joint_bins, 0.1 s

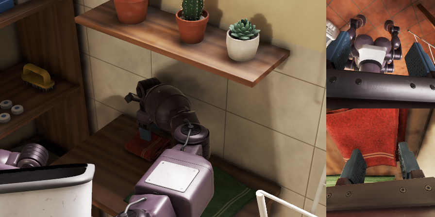R joints 109 58 -73 53 91 -84 -32, 891 -334 859, 2 1 -100, 78 -62 1, 56. L joints 93 36 -49 126 78 -115 101, 530 6 902, 0 0 -100, 0 -100 0, 94. Torso joints 94. Camera -579 -221 1988, 81 -9 -57, -12 -99 -2

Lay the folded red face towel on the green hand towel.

128 128 128 128 128 127 128 153 128 128 128 128 128 128 128 255 128
